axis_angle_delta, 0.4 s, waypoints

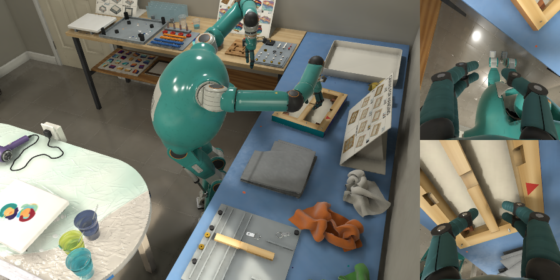R 574 -57 892, 2 0 -100, 52 -85 1, 42, tips 0 -30 145, 12 29 146, -12 29 147. L 293 137 1052, 0 1 -100, -1 -100 -1, 40, tips 0 29 146, 12 -28 147, -12 -28 147. Base. Camera -6 -1511 2027, 2 74 -67, 99 -9 -7

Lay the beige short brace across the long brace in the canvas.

right position: -0.9 -7.9 1.4; rotation: 0.00 -0.02 -1.00 37.6; thumb: 0.0 0.0 0.0; index: 0.0 0.0 0.0; middle: 0.0 0.0 0.0
left position: 0.0 0.0 0.0; gripper: 4.0; thumb: 0.0 0.0 0.0; index: 0.0 0.0 0.0; middle: 0.0 0.0 0.0
base: 0.0 0.0 0.0
